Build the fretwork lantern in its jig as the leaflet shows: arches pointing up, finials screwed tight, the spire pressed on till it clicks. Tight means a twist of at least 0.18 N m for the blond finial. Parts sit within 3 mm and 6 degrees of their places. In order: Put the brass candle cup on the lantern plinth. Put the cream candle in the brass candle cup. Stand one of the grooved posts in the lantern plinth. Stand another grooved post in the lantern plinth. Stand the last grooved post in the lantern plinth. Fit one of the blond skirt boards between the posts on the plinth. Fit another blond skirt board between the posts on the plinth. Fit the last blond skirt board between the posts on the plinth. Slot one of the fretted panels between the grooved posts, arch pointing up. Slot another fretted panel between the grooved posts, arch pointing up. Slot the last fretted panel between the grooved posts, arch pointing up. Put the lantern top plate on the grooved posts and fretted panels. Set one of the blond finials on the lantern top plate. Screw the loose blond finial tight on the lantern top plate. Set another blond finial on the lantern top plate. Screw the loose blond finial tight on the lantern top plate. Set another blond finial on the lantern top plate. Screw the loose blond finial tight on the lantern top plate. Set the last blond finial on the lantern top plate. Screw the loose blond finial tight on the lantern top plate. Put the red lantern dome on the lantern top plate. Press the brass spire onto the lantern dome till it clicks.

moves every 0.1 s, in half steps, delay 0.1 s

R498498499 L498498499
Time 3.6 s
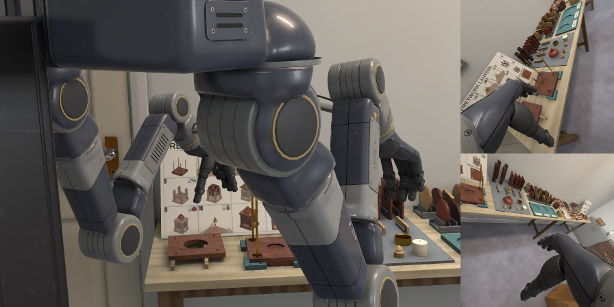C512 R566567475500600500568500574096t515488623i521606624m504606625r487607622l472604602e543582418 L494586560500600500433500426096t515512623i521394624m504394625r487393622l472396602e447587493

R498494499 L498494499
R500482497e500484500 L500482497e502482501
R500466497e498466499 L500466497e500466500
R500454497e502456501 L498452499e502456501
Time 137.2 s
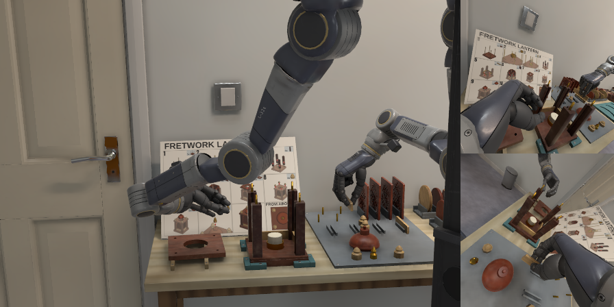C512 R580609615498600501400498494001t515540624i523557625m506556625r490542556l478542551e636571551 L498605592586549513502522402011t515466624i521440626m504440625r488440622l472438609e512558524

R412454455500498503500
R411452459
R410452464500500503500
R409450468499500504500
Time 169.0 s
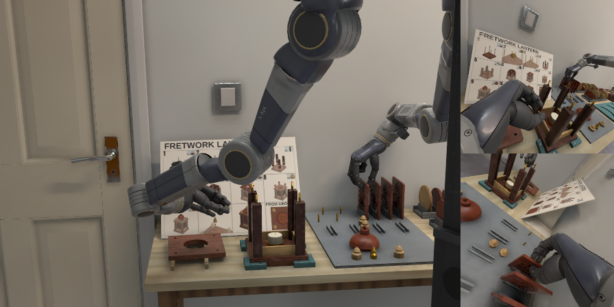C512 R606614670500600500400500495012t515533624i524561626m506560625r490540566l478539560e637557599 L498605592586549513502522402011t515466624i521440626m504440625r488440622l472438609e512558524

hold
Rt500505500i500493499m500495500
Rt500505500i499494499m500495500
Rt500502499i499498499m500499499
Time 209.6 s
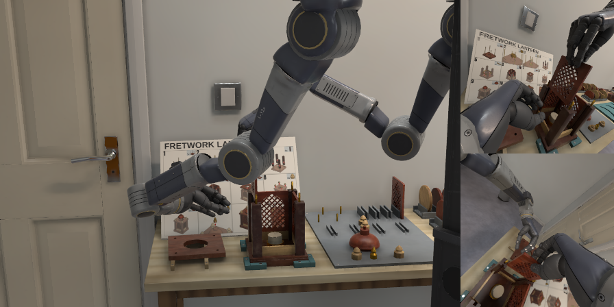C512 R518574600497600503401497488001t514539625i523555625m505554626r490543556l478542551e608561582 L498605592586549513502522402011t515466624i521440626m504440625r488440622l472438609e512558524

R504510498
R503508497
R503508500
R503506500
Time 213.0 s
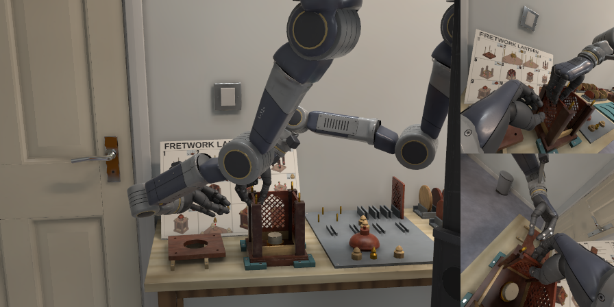C512 R518604600499600500400499494014t514532625i523561626m507562626r490541561l478540555e615566575 L498605592586549513502522402011t515466624i521440626m504440625r488440622l472438609e512558524

R503462497
R507446498r500500502
R516446506r500500501
R538458514i501501500
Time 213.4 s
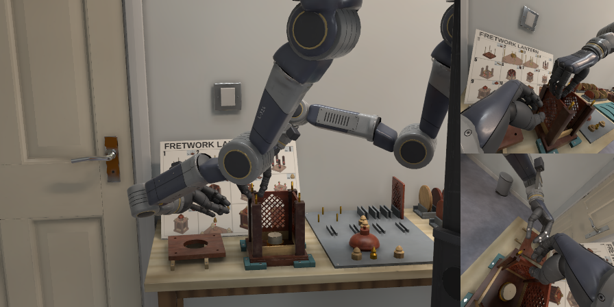C512 R518595600499600501400499494014t515532625i523561626m507562626r490541565l479539559e614565576 L498605592586549513502522402011t515466624i521440626m504440625r488440622l472438609e512558524

R563472524
R585486533
R599496534
R605504537
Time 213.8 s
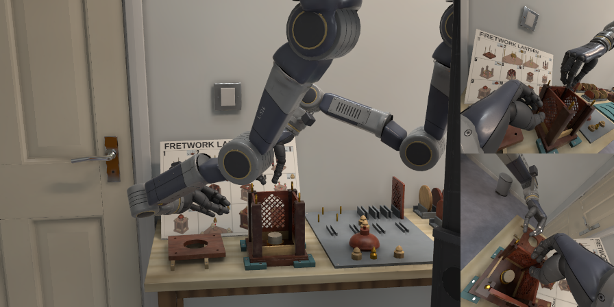C512 R533590606499600501400499494015t515532625i524562626m507562626r490540566l479539559e622568573 L498605592586549513502522402011t515466624i521440626m504440625r488440622l472438609e512558524

R603506540
R600508543
R600508545
R602510547
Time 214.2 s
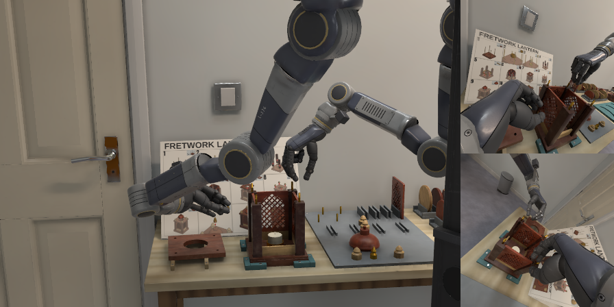C512 R555592615499600501400499494015t515532625i524562626m507562626r490540566l479539559e629570567 L498605592586549513502522402011t515466624i521440626m504440625r488440622l472438609e512558524

R602510550
R600512553
R595512554500500497500
R592512559
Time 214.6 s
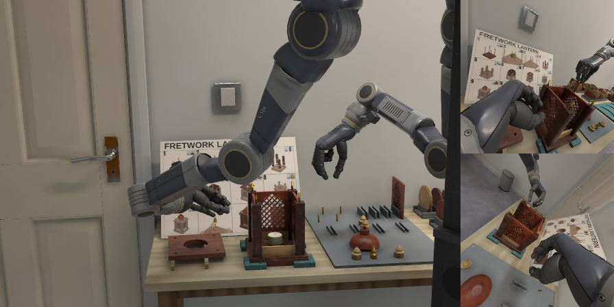C512 R576594626499600501400499494015t515532625i524562626m507562626r490540566l479539559e631570567 L498605592586549513502522402011t515466624i521440626m504440625r488440622l472438609e512558524

R590512563
R591510566
R589510568
R589510568
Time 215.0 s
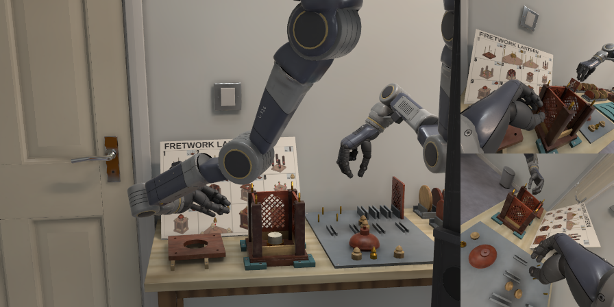C512 R596597640499600500400499494015t515532625i524562626m507562626r490540566l479539559e632568576 L498605592586549513502522402011t515466624i521440626m504440625r488440622l472438609e512558524

R587508568
R585508567
R585506567e531470566
R584508565
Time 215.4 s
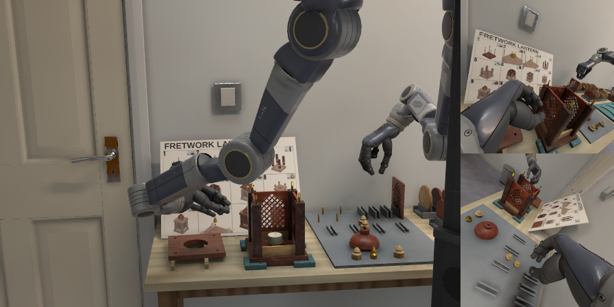C512 R615599656499600500400499494015t515532625i524562626m507562626r490540566l479539559e637563589 L498605592586549513502522402011t515466624i521440626m504440625r488440622l472438609e512558524

R582512564
R570518557
R553522545
R532518527
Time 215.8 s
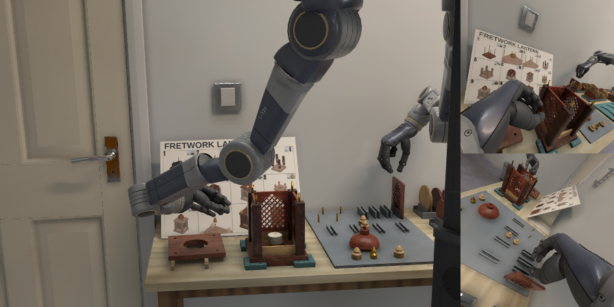C512 R631603669499600500400499494015t515532625i524562626m507562626r490540566l479539559e644554602 L498605592586549513502522402011t515466624i521440626m504440625r488440622l472438609e512558524

R514506509
hold
hold
hold
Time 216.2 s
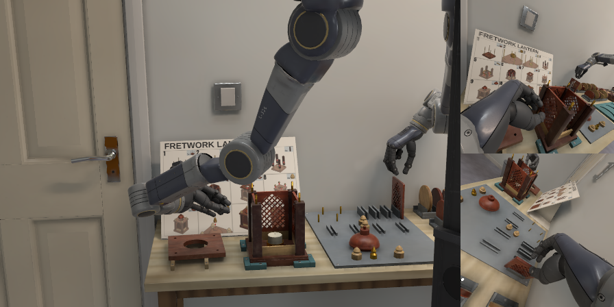C512 R634604672500600500400500494015t515532625i524562626m507562626r490540566l479539559e645553603 L498605592586549513502522402011t515466624i521440626m504440625r488440622l472438609e512558524

hold
hold
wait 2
R498498496
hold
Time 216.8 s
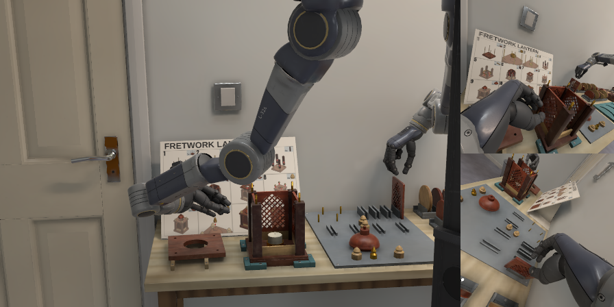C512 R634604672500600500400500494015t515532625i524562626m507562626r490540566l479539559e645553603 L498605592586549513502522402011t515466624i521440626m504440625r488440622l472438609e512558524

hold
hold
R498512496t500498500i500502500m499502500
R498524496498502499500
R500530494
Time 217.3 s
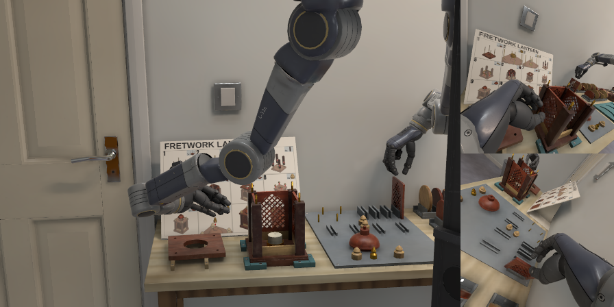C512 R634606671500600500400500494016t515531625i524563626m506563626r490540566l479539559e645553603 L498605592586549513502522402011t515466624i521440626m504440625r488440622l472438609e512558524

R500528497
R500526497
R500520497
R500512497
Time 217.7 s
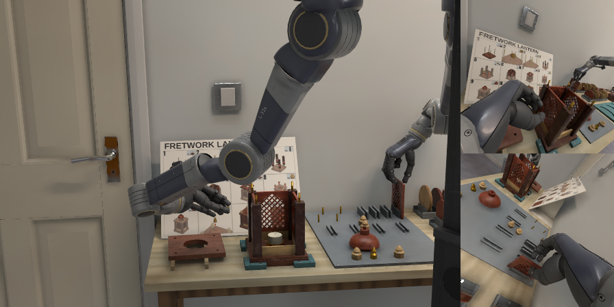C512 R634613671500600499400500495018t515530625i524564626m506564626r490540566l479539559e645553603 L498605592586549513502522402011t515466624i521440626m504440625r488440622l472438609e512558524

hold
hold
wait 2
Rt500507500i500494500m500494500
hold
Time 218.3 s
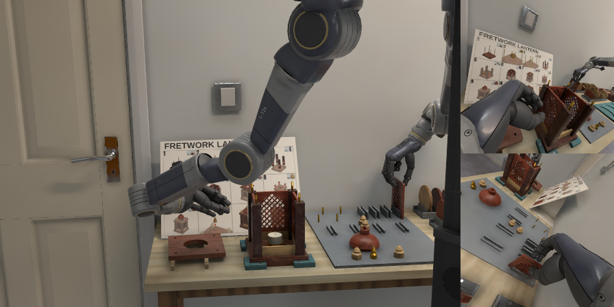C512 R634614671500600500400500495018t515530625i524563626m506564626r490540566l479539559e645553603 L498605592586549513502522402011t515466624i521440626m504440625r488440622l472438609e512558524

Rt500507500i499494500m500494500
Rt500506499i499494499m500494499
Rt500506500i500494500m500494500
Rt500501500i500497500m500499500
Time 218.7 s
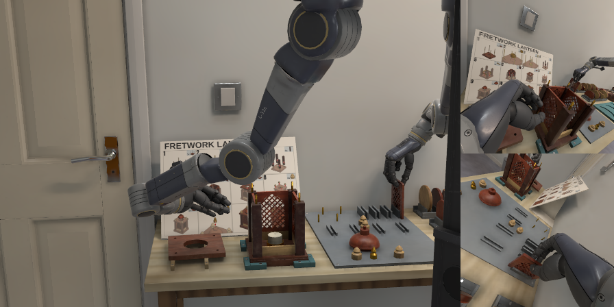C512 R634614671500600500400500495003t515537625i524556626m506556626r490540566l479539559e645553603 L498605592586549513502522402011t515466624i521440626m504440625r488440622l472438609e512558524

Rt501509497i499497499m500497498r500500499
Rt502517493i498494497m500494496r500500497l500500498
Rt502522491i498491496m500491495l501500497
Rt502520492i498490496r500500497
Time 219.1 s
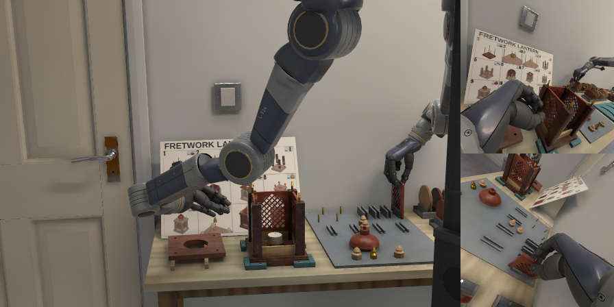C512 R634614671500600500400500495001t515539624i524555626m506556626r490540564l479539558e645553603 L498605592586549513502522402011t515466624i521440626m504440625r488440622l472438609e512558524

Rt502520492i498489496m499489495r500500497l501501497
hold
Rr500500497l500500498
Rl500500498
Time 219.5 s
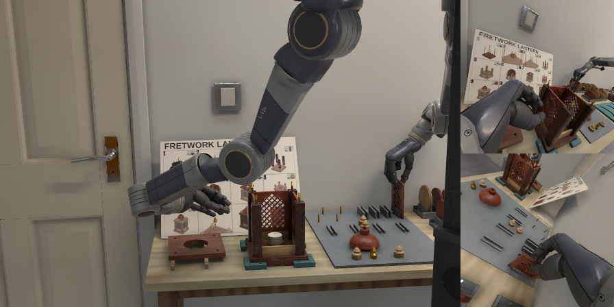C512 R634614671500600500400500495001t515539624i524555626m507555626r490540560l479539554e645553603 L498605592586549513502522402011t515466624i521440626m504440625r488440622l472438609e512558524

Rr500501497l500500498
hold
R503486497r500501498l500501499
R504462495
R495450490500502500500
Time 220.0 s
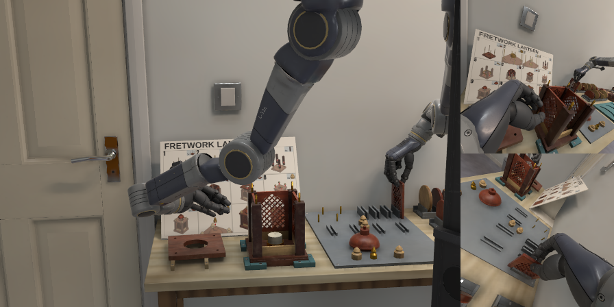C512 R634612671500600500400500495001t515539624i524555626m507555626r490541557l479540552e645553603 L498605592586549513502522402011t515466624i521440626m504440625r488440622l472438609e512558524

R480454483500508500500r499501499l500501499
R461460469500516500500
R438462453500526500500
R424462438502532501500
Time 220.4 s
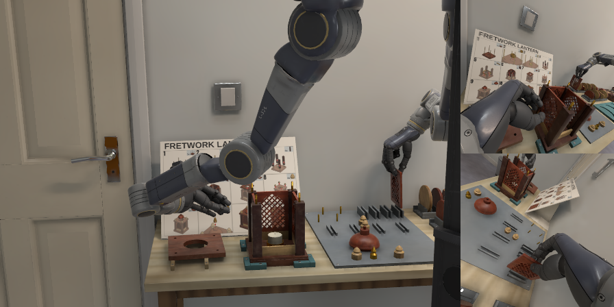C512 R628602667500600500400500504001t515539624i524555626m507555626r490542556l478541551e640561593 L498605592586549513502522402011t515466624i521440626m504440625r488440622l472438609e512558524

R419462432502536501500
R419462432499536502500
R419464432499536502500
R418464433502536501500
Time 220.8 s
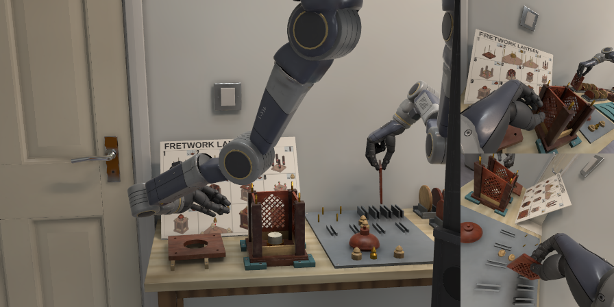C512 R610594652500600500405500530001t515539624i524555626m507555626r490542556l478541551e633569574 L498605592586549513502522402011t515466624i521440626m504440625r488440622l472438609e512558524

R416462435502536501500
R418464436500534503500
R419468434500534503500
R422470434500536500500
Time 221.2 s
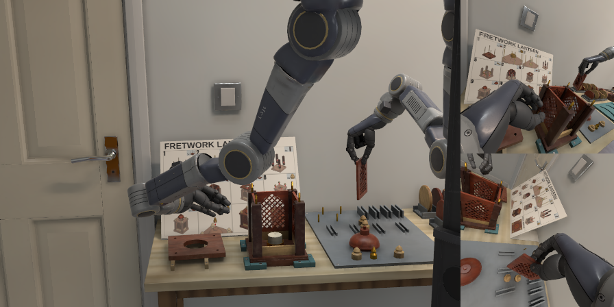C512 R592587638500600501416499554001t515539624i524555626m507555626r490542556l478541551e633571559 L498605592586549513502522402011t515466624i521440626m504440625r488440622l472438609e512558524

R422468434500536500500
R421466436500536503500
R417464437500536503500
R417464437500536500500t503521492r500501499l500501500
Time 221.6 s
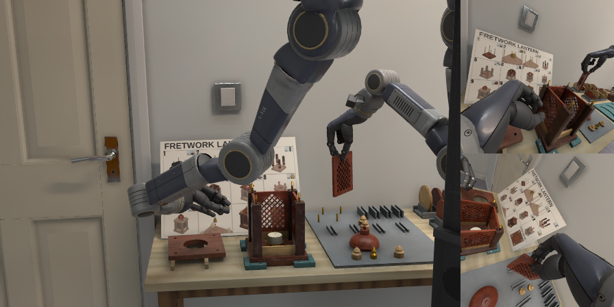C512 R574580624500600502433498574001t515539624i524555626m507555626r490542556l478541551e634571557 L498605592586549513502522402011t515466624i521440626m504440625r488440622l472438609e512558524

R419464434500536500500
R421466433499536502500
R420466430500536503500
R420466430502536501500
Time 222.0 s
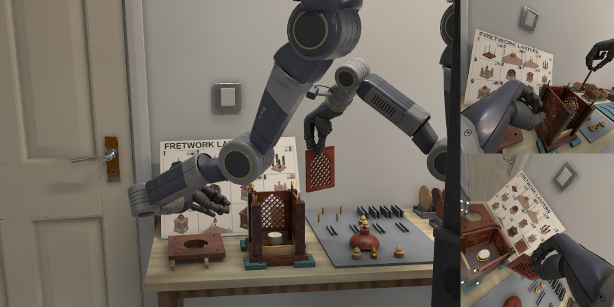C512 R556572610500600502455498589001t515539625i524555626m507555626r490543556l478542551e624570567 L498605592586549513502522402011t515466624i521440626m504440625r488440622l472438609e512558524

R418466433500536500500
R423472440500534500500
R436480449499528502500
R448488456499524502500e430476465
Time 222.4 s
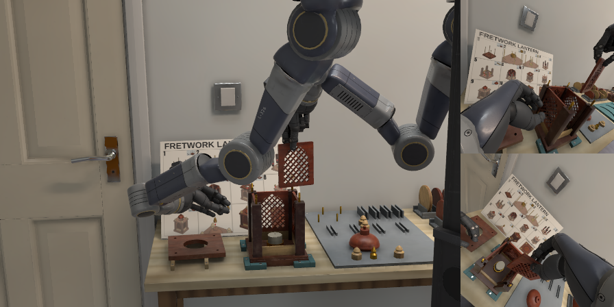C512 R538566596501600504480497598001t516539625i524555626m507555626r490543556l478542551e604562573 L498605592586549513502522402011t515466624i521440626m504440625r488440622l472438609e512558524

R460504464499520502500e450484450
R470520470500514500500e473490467
R484532484500508500500
R497536495
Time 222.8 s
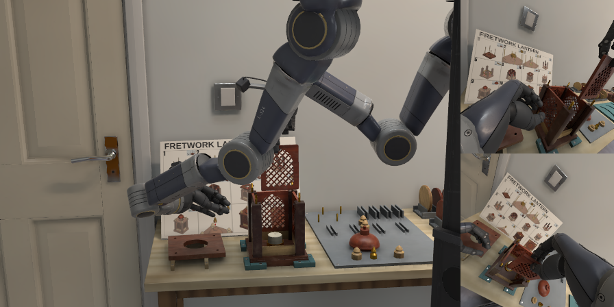C512 R529568589501600503493497600001t516539625i524555626m507555626r490543556l478542551e597560565 L498605592586549513502522402011t515466624i521440626m504440625r488440622l472438609e512558524

R503526500
hold
hold
hold
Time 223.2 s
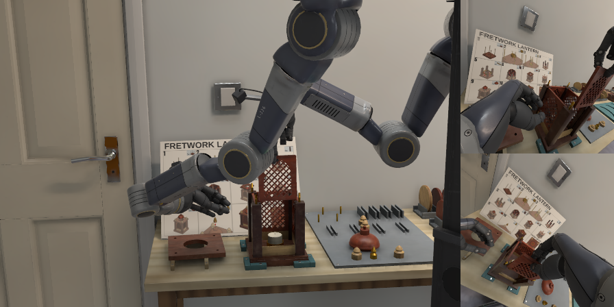C512 R529573589501600503494497600001t516539625i524555626m507555626r490543556l478542551e599561565 L498605592586549513502522402011t515466624i521440626m504440625r488440622l472438609e512558524

hold
hold
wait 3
R506498500
R507498501
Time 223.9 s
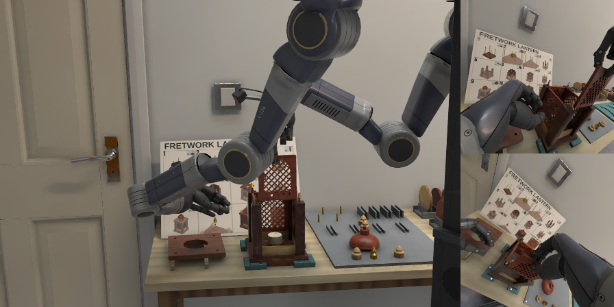C512 R529573589501600503494497600001t516539625i524555626m507555626r490543556l478542551e599561565 L498605592586549513502522402011t515466624i521440626m504440625r488440622l472438609e512558524

R504500501500502500500
R503500500
hold
hold
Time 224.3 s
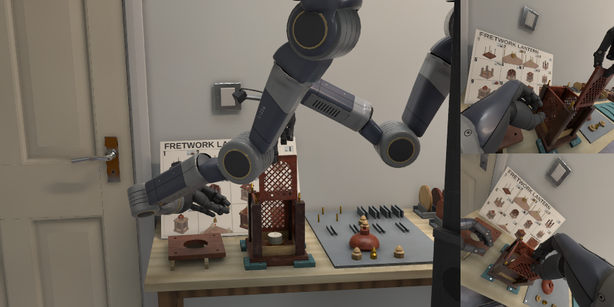C512 R529573589501600503494497600001t516539625i524555626m507555626r490543556l478542551e599561565 L498605592586549513502522402011t515466624i521440626m504440625r488440622l472438609e512558524

R503502500503500500500
R503508497504502501500t504520492
R503510497504502501500
R503510500
R504508501
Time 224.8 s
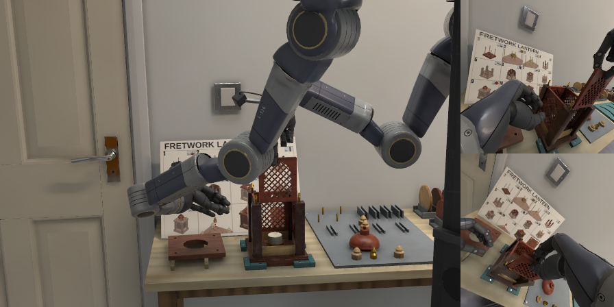C512 R529574589501600505495495600001t516539625i524555626m507555626r490543556l478542551e600562565 L498605592586549513502522402011t515466624i521440626m504440625r488440622l472438609e512558524

R504508501
R503508500
R503508500
hold
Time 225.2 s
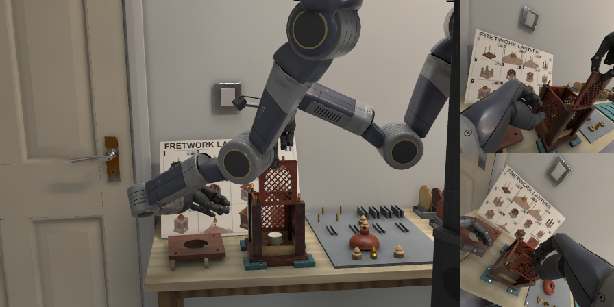C512 R529577589501600505495495600001t516539625i524555626m507555626r490543556l478542551e601563564 L498605592586549513502522402011t515466624i521440626m504440625r488440622l472438609e512558524

R503500500
hold
hold
R503514500499500502500
R503530500496500502500t503518493m499491496
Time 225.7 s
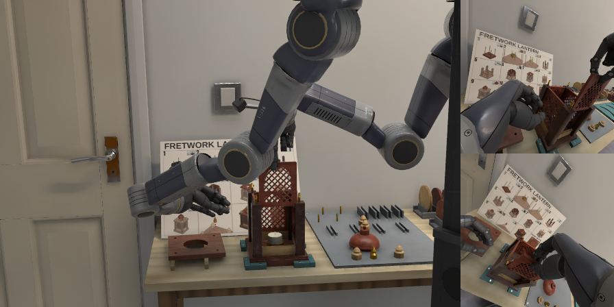C512 R529578589500600505495495600001t516539625i524555626m507555626r490543556l478542551e601563564 L498605592586549513502522402011t515466624i521440626m504440625r488440622l472438609e512558524

R504538501493500502500t503517493i498491496
R504540501493500502500t503517494m499492496
R503548500t503516494
R503558497497500500500
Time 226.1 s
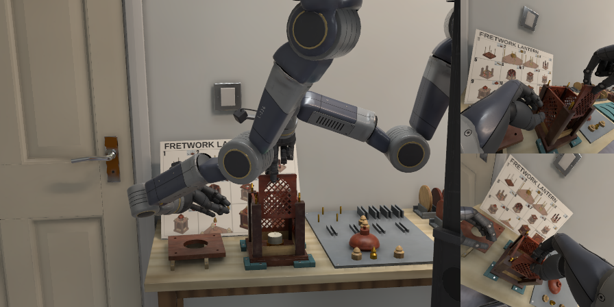C512 R529588589500600501495499600001t516539625i524555625m507555626r490543556l478542551e605565564 L498605592586549513502522402011t515466624i521440626m504440625r488440622l472438609e512558524

R503564497t502516494i498492497
R501562498m499493496
R501546498
R503528500
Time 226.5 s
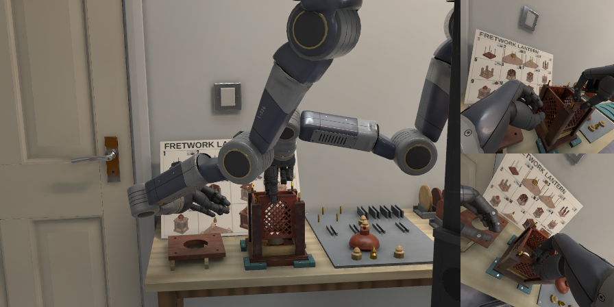C512 R529601589500600500495500600001t516539625i525555625m507555625r490543556l478542551e608566563 L498605592586549513502522402011t515466624i521440626m504440625r488440622l472438609e512558524

R503518500
R503514500
hold
R503500500
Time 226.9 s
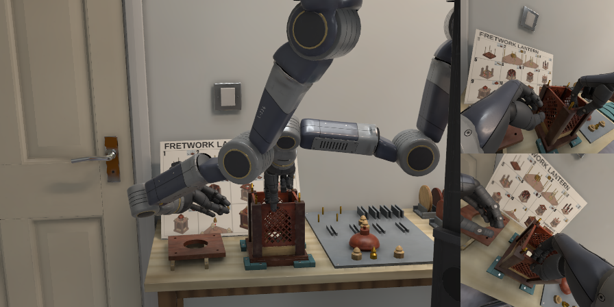C512 R529604589500600500495500600001t516539625i525555625m507555625r490543556l478542551e609566562 L498605592586549513502522402011t515466624i521440626m504440625r488440622l472438609e512558524

hold
R503500500
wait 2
Lt500501500i500498500m500499500
Lt499511502i501486502m500492502r500504497l501501499
Lt499527502i502471502m500477503r502517483l504511494
Lt500538500i502465500m501468503r503523462l508523477
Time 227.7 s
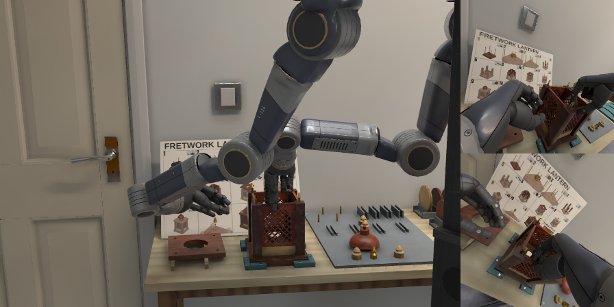C512 R529604589500600500495500600001t516539625i525555625m507555625r490543556l478542551e609566562 L498605592586549513502522402035t514478626i522425628m504431627r489447616l474441607e512558524

Lt501534497i502469497m502468500r501514458l506522460
Lt501521496i501482496m502475497r500502469l502509461
Lr500497487l500500476
Lr500500495l500499493
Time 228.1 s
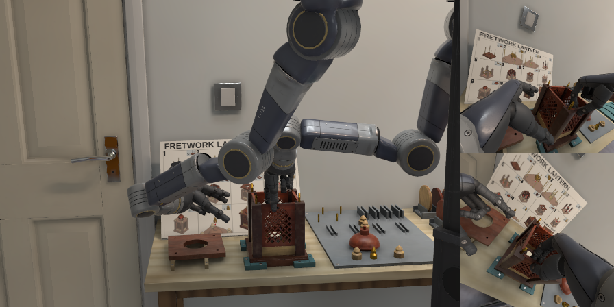C512 R529604589500600500495500600001t516539625i525555625m507555625r490543556l478542551e609566562 L498605592586549513502522402096t515511623i524397625m506395626r490460572l479461563e512558524

Lr501500498l500500498
Lr500500498l500500498
Lr500500498
Lr500500498
Lr500500498
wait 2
Rt502510497i498495498m499496498 L497494500498498509500t500489501i500505500m500506499r500499499
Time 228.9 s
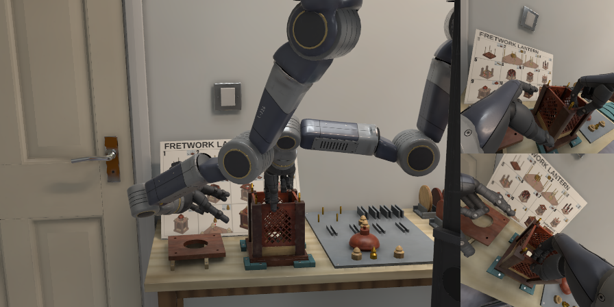C512 R529604589500600500495500600001t516539625i525555625m507555625r490543556l478542551e609566562 L498605592586549513502522402096t515512623i524396625m506394626r490461567l479461560e512558524

Rt500502500i500499500m500499500 L493492502494496519500t500483502i500511501m500512500
Rt500499500i500501500m500501500 L489498504492496528500t500485501i500509500m500512500
R504496498t500498500i500502500m500502500 L486504507493494530500t500488500i500505498m500512500
R504476498t500497500i500504500m500504500 L485508506491494532500t500496500i500506499m500512500
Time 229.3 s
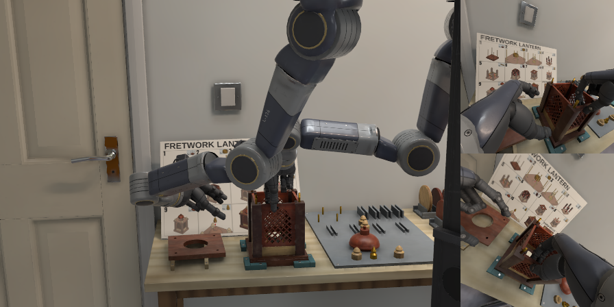C512 R529604589500600500495500600005t516537625i524556626m506557626r490543556l478542551e609566562 L494606593575564513502517402072t515494625i523408626m506408625r490460566l479461560e517561521

R504452498500500503500t500495500i500505500m500505500r500500501l500500501 L486510504490494533500t500495500i500509500m500505500
R512444502501500508500r500498504l501498503 L486512504492494535500i500505500m500505500
R523450504501498514500r500499503l501497504 L485514506493494533500i500504500
R536466504503496524500t500499499i499501500r500498506l500499504 L488516505493494533500t500491500i500503500m500506500r500500499l500500499
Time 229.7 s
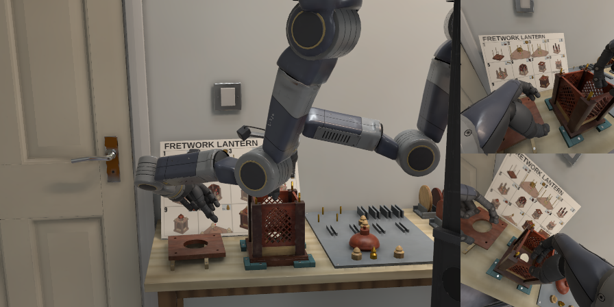C512 R531593589494600500495500600014t516532625i524561626m506561626r490541559l478540554e611567562 L490609594557582511503511401060t515490625i523415626m506416625r490460566l479461560e521564519

R547480506505496531500l500500502 L488516505492494535500t499500500i500501500m500501500
R552488507504496535500r500500504l500500502 L486516504492494535500t500502500
R552492507505494538500t499500500r500500502 L486516504490494533500
R550498509506494536500r500500502l501500502 L486518504491492532500l500500501
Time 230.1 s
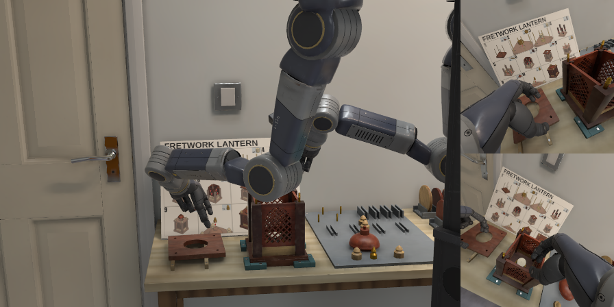C512 R540590591469595502491495599014t515532624i523561626m506562626r490541564l478540557e633571557 L485614595534594507506506400058t515489625i523417626m506417625r490460566l479461559e525566516

R552502510506496536500r500500502 L485522506493492533500
R550506509505496538500r500500502l501500502 L485528506492494535500
R549508507505496538500 L486534504491496532500
R549508507506496536500 L489540504494496526500
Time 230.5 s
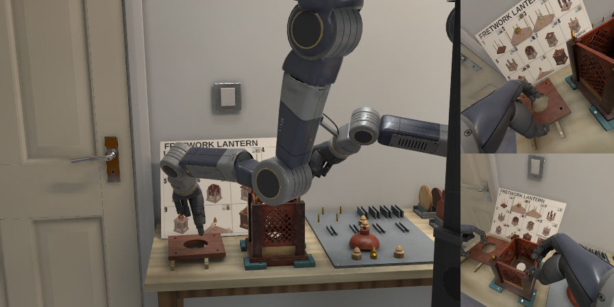C512 R550591593444583504491488599014t515532624i523561626m506562626r490540566l479540559e657567546 L481620596510600502509501400058t515490625i523417626m506417625r490460566l478461560e529567514

R549510507506496536500l500499501 L493542502496496520500
R548514509506496536500 L497528500498498512500
R545520506504494535500
R530518502504494527500
